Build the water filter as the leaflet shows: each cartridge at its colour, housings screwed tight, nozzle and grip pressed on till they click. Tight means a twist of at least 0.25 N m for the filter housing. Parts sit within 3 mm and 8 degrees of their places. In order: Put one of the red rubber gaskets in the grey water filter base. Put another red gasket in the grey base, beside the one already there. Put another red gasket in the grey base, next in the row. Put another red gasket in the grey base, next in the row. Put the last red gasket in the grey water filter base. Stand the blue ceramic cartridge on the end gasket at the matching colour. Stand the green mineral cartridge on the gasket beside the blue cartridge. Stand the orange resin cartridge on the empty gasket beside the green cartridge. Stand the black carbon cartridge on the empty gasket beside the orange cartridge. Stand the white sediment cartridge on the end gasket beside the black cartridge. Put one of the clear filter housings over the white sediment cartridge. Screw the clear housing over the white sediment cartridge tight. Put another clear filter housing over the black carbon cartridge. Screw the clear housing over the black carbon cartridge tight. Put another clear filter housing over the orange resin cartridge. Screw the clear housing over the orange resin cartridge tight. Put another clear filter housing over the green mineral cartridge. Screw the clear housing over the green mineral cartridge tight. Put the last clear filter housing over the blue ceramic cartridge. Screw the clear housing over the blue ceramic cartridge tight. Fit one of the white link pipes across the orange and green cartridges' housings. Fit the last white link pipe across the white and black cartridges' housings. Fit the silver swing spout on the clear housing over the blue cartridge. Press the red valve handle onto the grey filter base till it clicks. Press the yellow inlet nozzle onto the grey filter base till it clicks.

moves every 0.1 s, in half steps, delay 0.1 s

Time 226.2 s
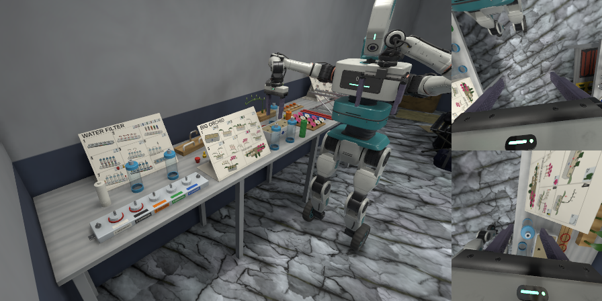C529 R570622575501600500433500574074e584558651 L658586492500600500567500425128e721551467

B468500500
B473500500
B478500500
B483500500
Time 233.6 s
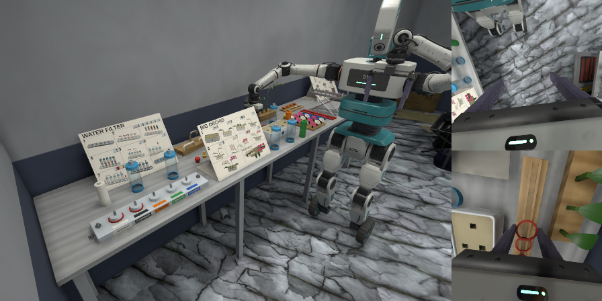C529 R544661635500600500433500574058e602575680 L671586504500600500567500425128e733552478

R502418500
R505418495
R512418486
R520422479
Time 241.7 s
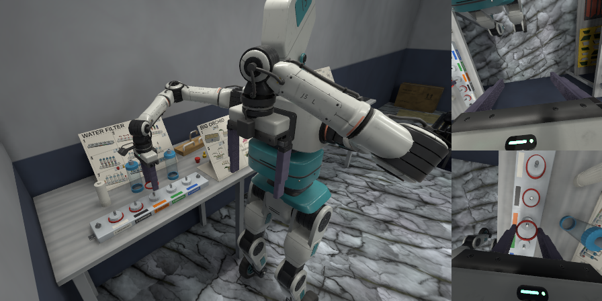C529 R418658456501600501433500574058e441573525 L516586366500600500566500425128e578552340

R500540498
R500528500
R500516500
hold
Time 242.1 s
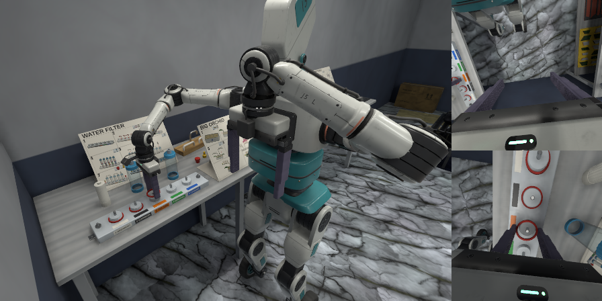C529 R418666456501600501433500574058e440575524 L516586366500600500566500425128e578552340

R500500500
hold
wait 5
R500504502
R498510502
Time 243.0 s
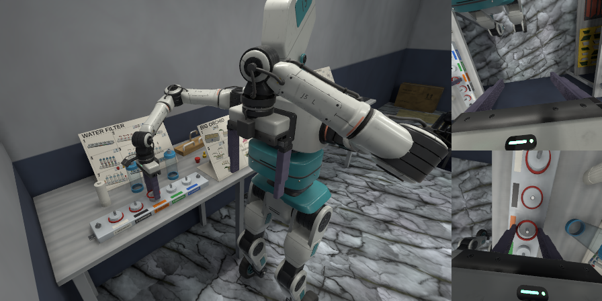C529 R418666456501600500433500574058e440575524 L516586366500600500566500425128e578552340

R498512502
R500512500
R500510500
R500510500
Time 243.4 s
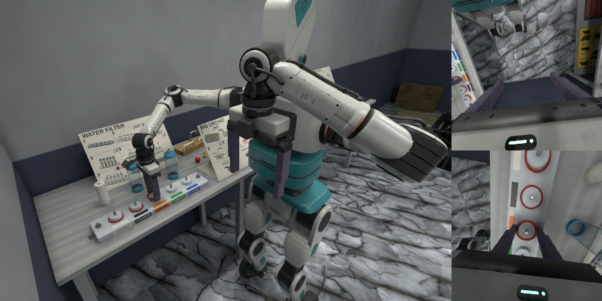C529 R418669456501600501433500574058e440576524 L516586366500600500566500425128e578552340

R500510498
R500510500
R500508500
hold
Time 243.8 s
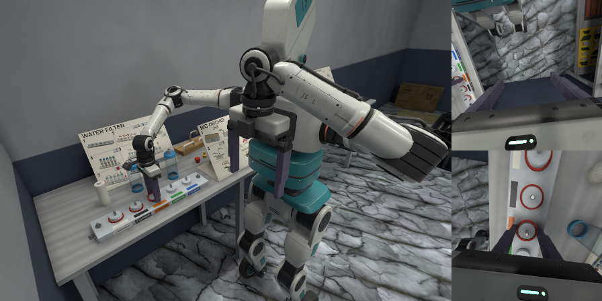C529 R418670456501600501433500574058e440577523 L516586366500600500566500425128e578552340

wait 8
R502500500
hold
hold
R500502500500500500516
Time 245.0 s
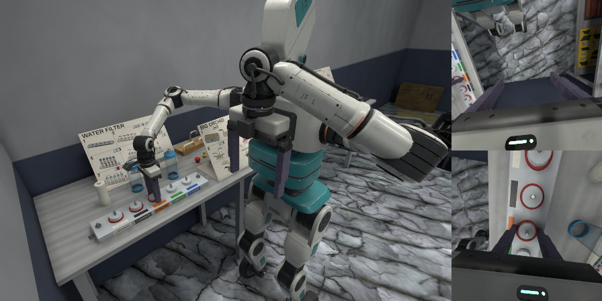C529 R418671456501600501433500574058e440577523 L516586366500600500566500425128e578552340

hold
hold
hold
hold
hold
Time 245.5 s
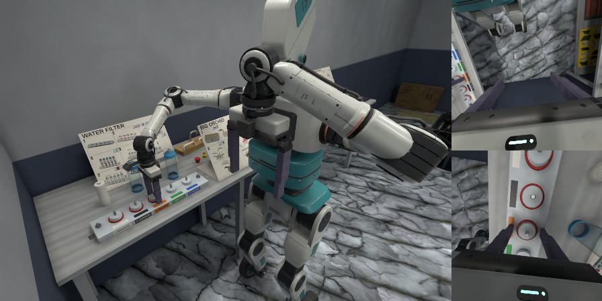C529 R418671456501600501433500574074e440577523 L516586366500600500566500425128e578552340

hold
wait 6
R500480500
R502462502
R502448500
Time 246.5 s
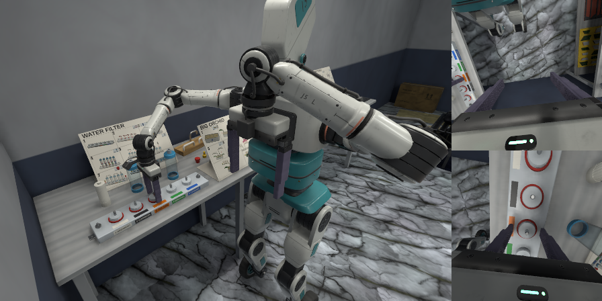C529 R418667456501600500433500574074e440576524 L516586366500600500566500425128e578552340

R500438500
R502428500
R504420500e505470509
R509416495
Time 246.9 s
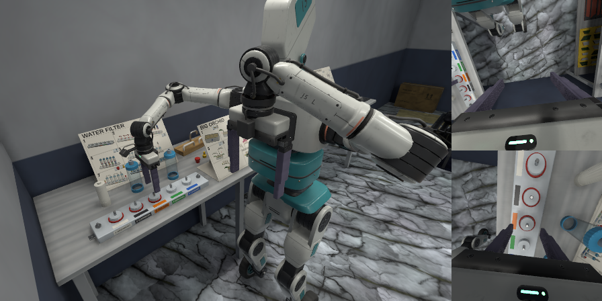C529 R418651456500600500433500574074e441571527 L516586366500600500566500425128e578553340

R515418492
R521422489
R529428486
R532436484
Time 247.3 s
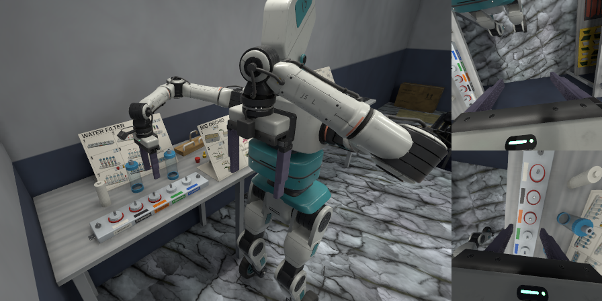C529 R423633454500600500433500574074e442566527 L516586366500600500566500425128e578553340

R532446482
R528456484
R523466489
R513482494
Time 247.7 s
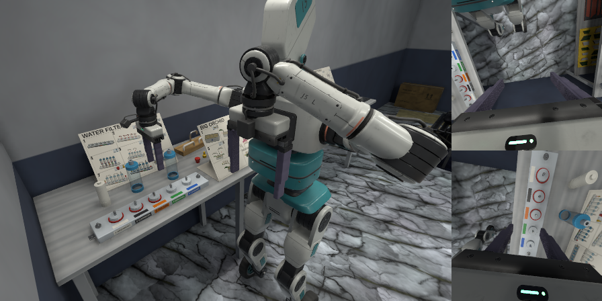C529 R429623451500600500433500574074e442562525 L516586366500600500566500425128e578553340

R504496498
hold
hold
R500500500
B497500500
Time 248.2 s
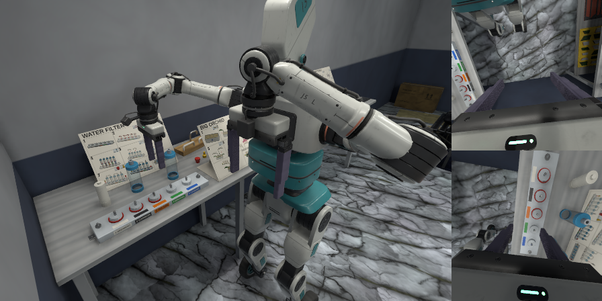C529 R430622450501600501433500574074e442562524 L516586366500600500566500425128e578553340

B492500500
B487500500
B482500500
B477500500
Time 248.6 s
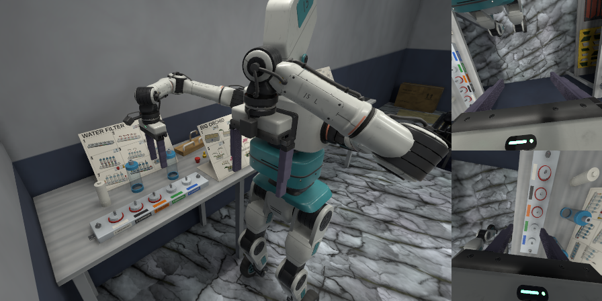C529 R433622453501600501433500574074e446562528 L519586369500600500566500425128e582553344

B472500500
B467500500
B462500500
B458500501
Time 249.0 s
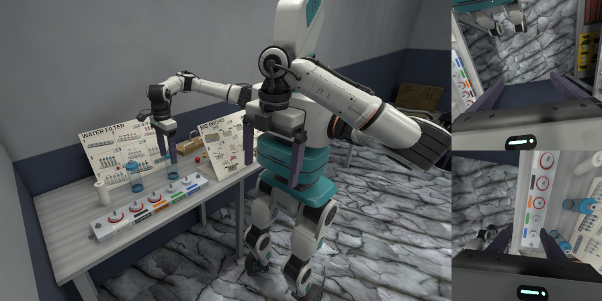C529 R443622462501600501433500574074e457562537 L529586378500600500566500425128e593553353

B454500501
B450500500
B447500500
B443500500
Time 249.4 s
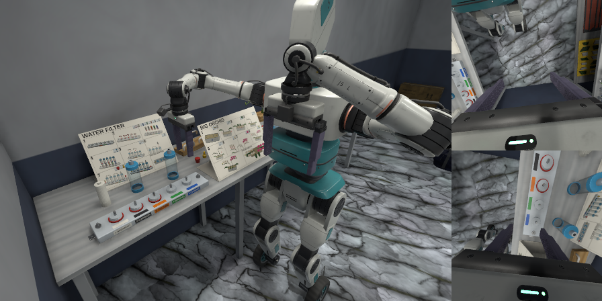C529 R459622476501600501433500574074e473562552 L545586392500600500566500425128e610553368

B440500500
B437500500
B435500501
B433500501
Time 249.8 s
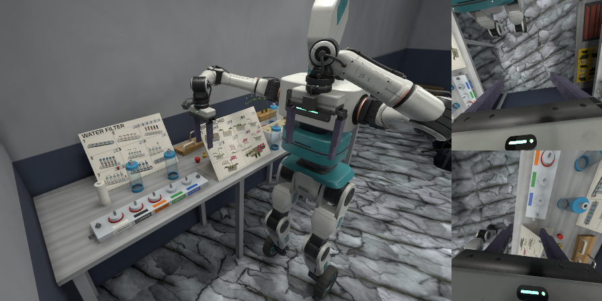C529 R479622494501600501433500574074e494562571 L566586410500600500566500425128e631553387

B431500500
B429500500
B428500501
B428500501
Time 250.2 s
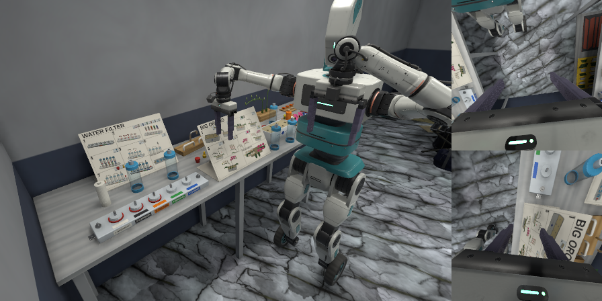C529 R502622515501600501433500574074e517562591 L589586431500600500567500425128e654553408

B428500500
B428500500
B428500500
B429500501
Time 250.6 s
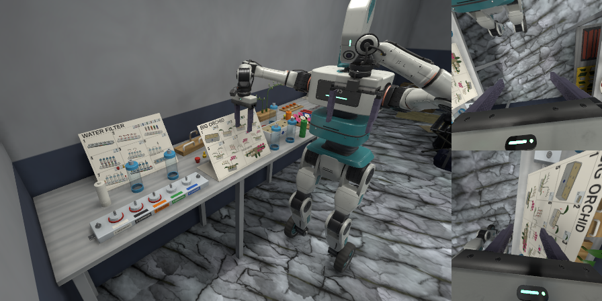C529 R526622536501600501433500574074e541562613 L614586452500600500567500425128e678553429

B430500501
B432500500
B434500500
B436500500
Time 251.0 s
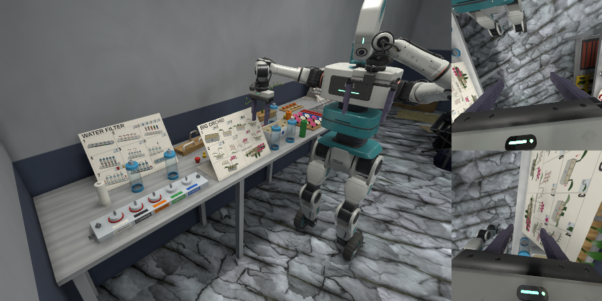C529 R550622557501600501432500574074e564562633 L637586473500600500567500426128e701553450

B439500500
B442500500
B445500501
B449500501
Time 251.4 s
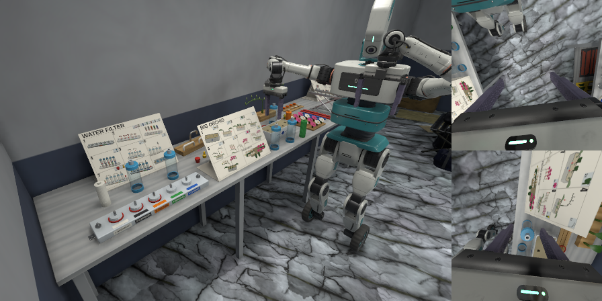C529 R570622575501600501432500574074e583562651 L657586491500600500567500426128e721553468

B453500500
B457500500
B461500500
B466500500
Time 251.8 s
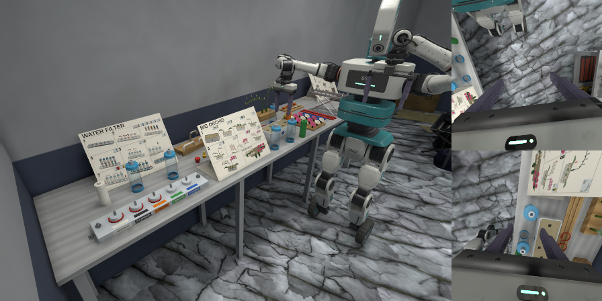C529 R585622588501600500432500574074e598562664 L672586505500600500567500426128e736553481

B470500500
B475500500
B480500500
B486500500
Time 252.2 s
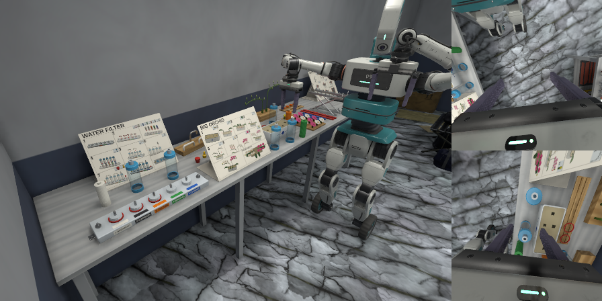C529 R594622597501600500432500574074e606562672 L682586513500600500567500426128e744553488

B491500501
hold
hold
hold
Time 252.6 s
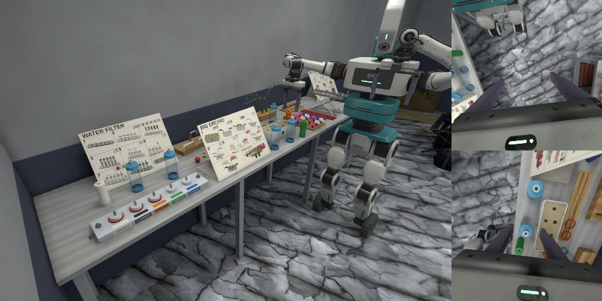C529 R597622599501600500432500573074e608562673 L684586515500600500567500426128e746553490

hold
hold
R488502516
R474504531
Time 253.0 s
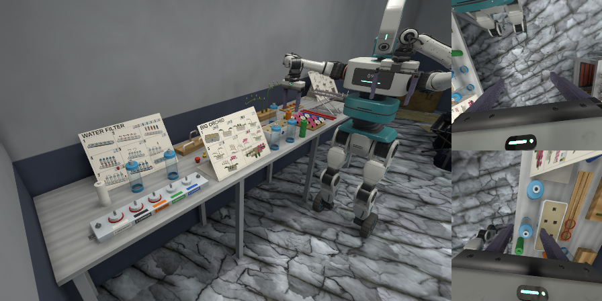C529 R596622599501600501432500573074e608562674 L684586515500600500567500426128e746553490

R465506547
R459508556
R453510562
R448512567500502500500
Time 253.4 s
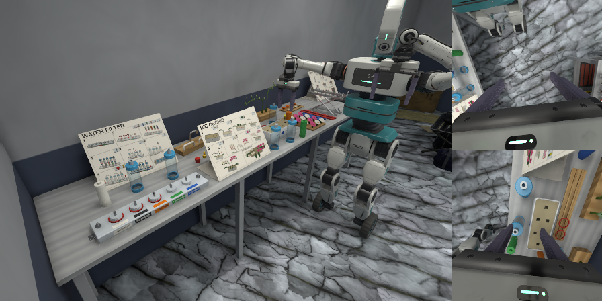C529 R588624610501600500432500573074e611566683 L684586515500600500567500426128e746553490

R444514569
R442516570
R442520568
R444522565
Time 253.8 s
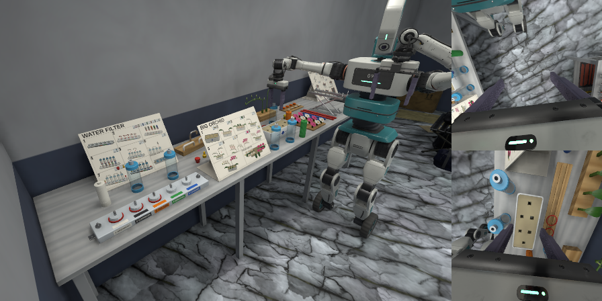C529 R576627625501600500433501574074e614570690 L684586515500600500567500426128e746553490

R444526565
R445532563
R449544557
R456558548e505504505
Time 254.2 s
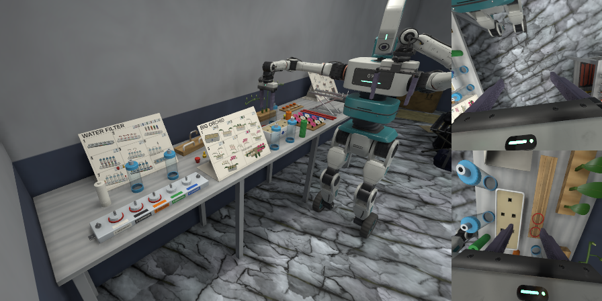C529 R563634639501600500433501574074e616572693 L684586515500600500567500426128e746553490

R466572534
R476580521
R489582511
R497578504
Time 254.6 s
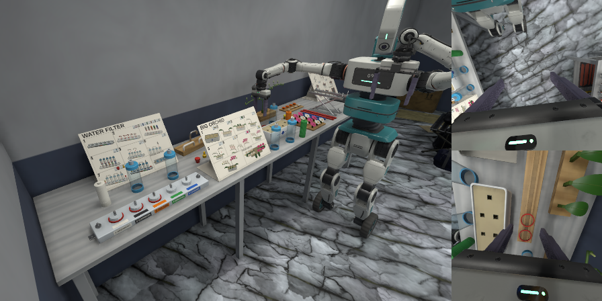C529 R557651646502600500433501574074e615575692 L684586515500600500567500426128e746552490

R500568500
R500556500
R500542500
R502532500
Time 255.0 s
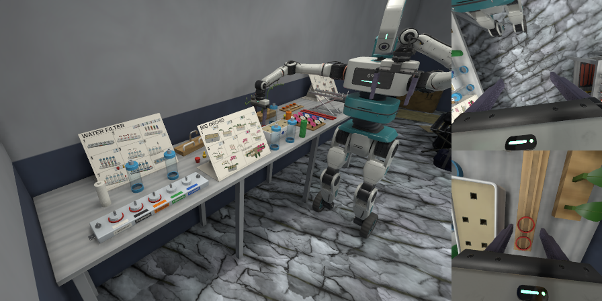C529 R557665647501600501433500574074e614577691 L684586515500600500567500426128e746552490

R502516498
hold
hold
R500500500
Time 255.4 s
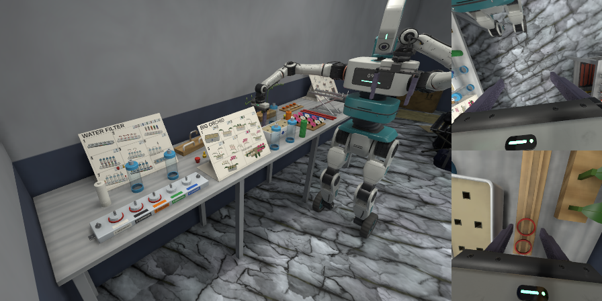C529 R557668646501600500433500574074e614578690 L684586515500600500567500426128e746552490

hold
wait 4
R500510500
R500522500
R502526500
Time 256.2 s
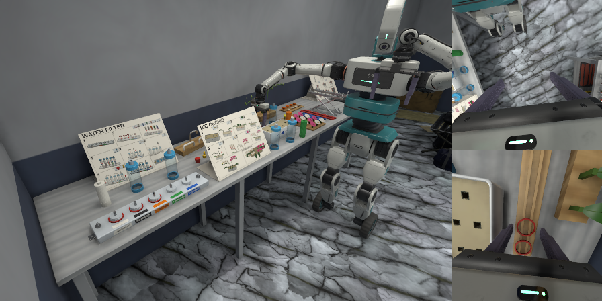C529 R557670646501600500433500574074e614578690 L684586515500600500567500426128e746552490

R502526500
R500524500
R500520500
hold
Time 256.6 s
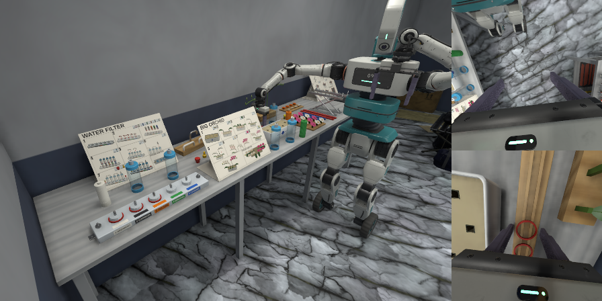C529 R557676646501600500433500574074e613579688 L684586515500600500567500426128e746552490

R500502500
hold
hold
R500500500500500500497
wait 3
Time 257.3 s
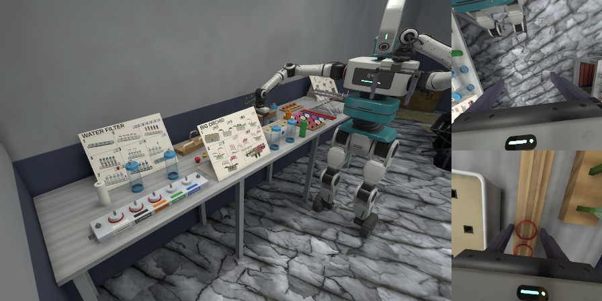C529 R557676646501600500433500574071e613580688 L684586515500600500567500426128e746552490

R500500500500500500497
hold
R500500500500500500497
hold
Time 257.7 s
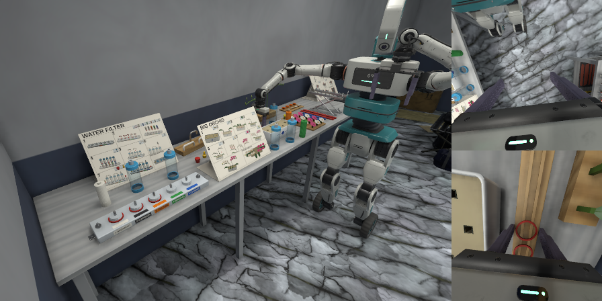C529 R557676646501600500433500574065e613580688 L684586515500600500567500426128e746552490

R500500500500500500497
hold
R500500500500500500497
hold
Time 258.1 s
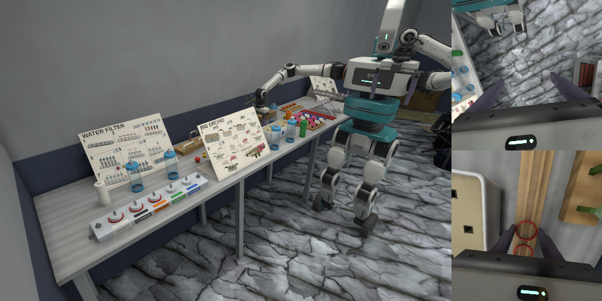C529 R557676646501600500433500574059e613580688 L684586515500600500567500426128e746552490

R500500500500500500497
hold
R500500500500500500497
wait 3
R500480500
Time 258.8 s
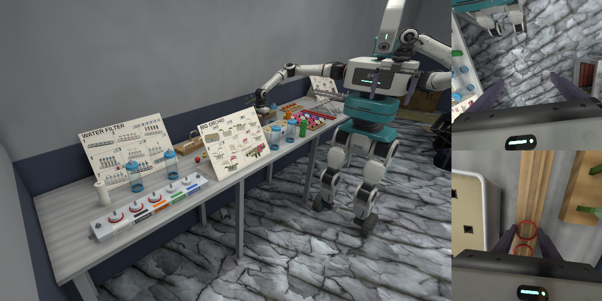C529 R557676646501600500433500574058e613580688 L684586515500600500567500426128e746552490

R500458500
R500440500
R500430502
R500418500
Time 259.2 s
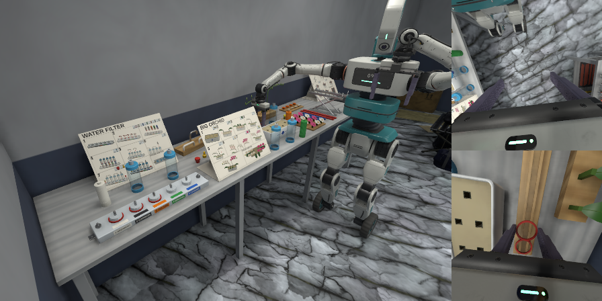C529 R557663647501600500433500574058e615577692 L684586515500600500567500426128e746552490

R502412500
R505410495e507478509 Le500502500
R509412491
R519414477
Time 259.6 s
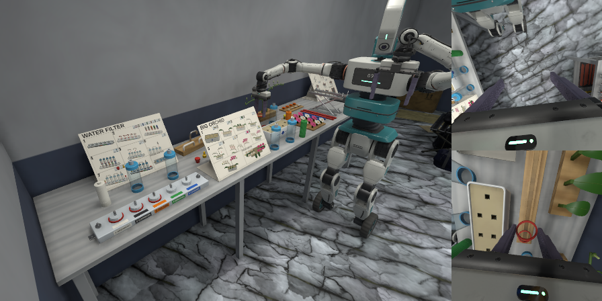C529 R558643645500600500433500574058e616573694 L684586515500600500567500426128e746553490

R532422466
R542436452
R549452443
R557464439
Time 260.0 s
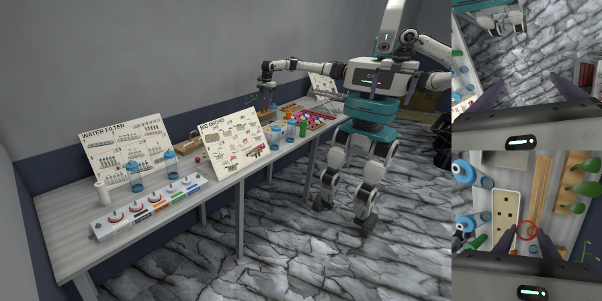C529 R567629636500600500433500574058e616570693 L684586515500600500567500426128e746553490

R560472434
R560476432
R560480430e486478471
R558484428
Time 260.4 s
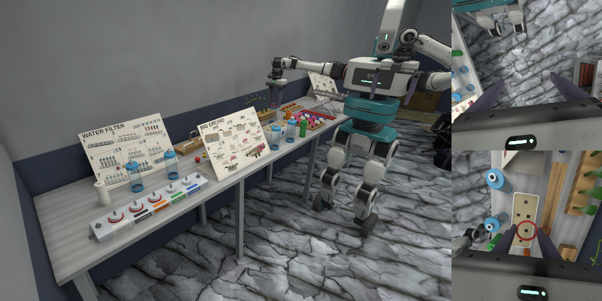C529 R580623621500600501433500574058e613567688 L684586515500600500567500426128e746552490

R556488429
R552492433
R547492442
R539494453
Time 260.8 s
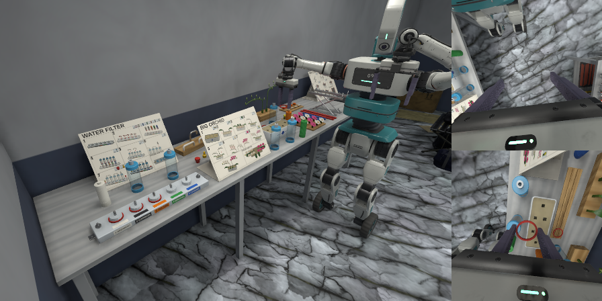C529 R592621606500600501433500574058e609564679 L684586515500600500567500426128e746552490

R528494462
R515498478
R505500493
hold
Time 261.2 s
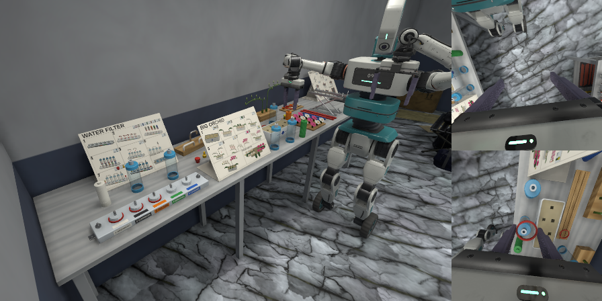C529 R596620601501600501433500574058e608562674 L684586515500600500567500426128e746552490

hold
hold
B503500500
B508500500
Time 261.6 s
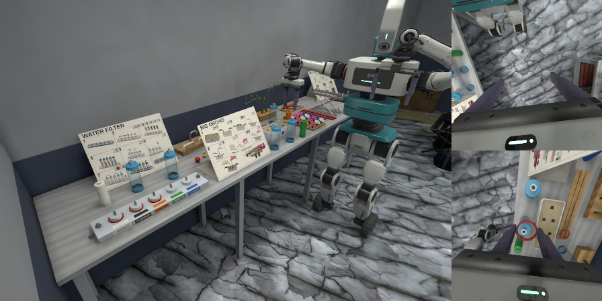C529 R596620601501600500433500574058e608562674 L684586515500600500567500426128e746552490

B514500500
B520500500
B525500500
B530500500
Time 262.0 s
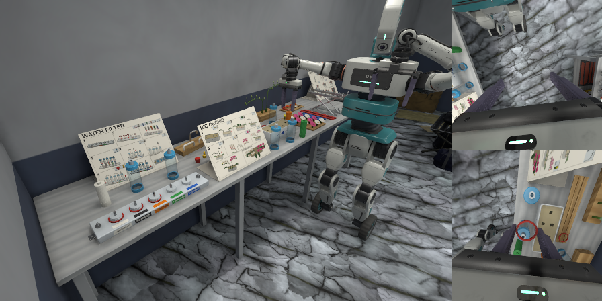C529 R590620595501600500433500574058e602562669 L678586510500600500567500426128e740552484

B534500500
B539500499
B544500499
B549500500
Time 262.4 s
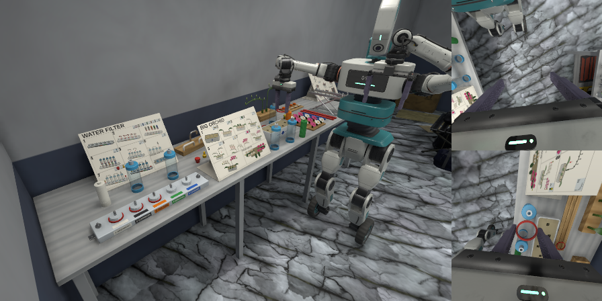C529 R577620584501600500433500574058e589562658 L665586498500600500567500426128e727552472

B552500500
B556500500
B559500500
B562500500
